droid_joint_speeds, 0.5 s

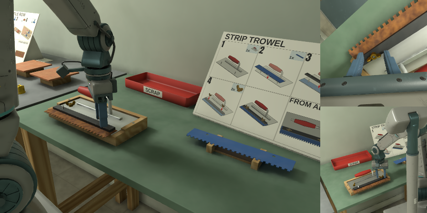R joints 13 3 37 129 -3 48 52, 375 132 60, 0 0 -100, 45 89 0, 42. Torso joints 381. Base. Camera -32 -436 396, 69 60 -40, 66 -75 1

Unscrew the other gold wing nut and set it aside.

[-0.02, 0.00, -0.01, 0.00, -0.01, 0.01, -0.37, 0.93, 0.000, 0.000, 0.000, 0.000]
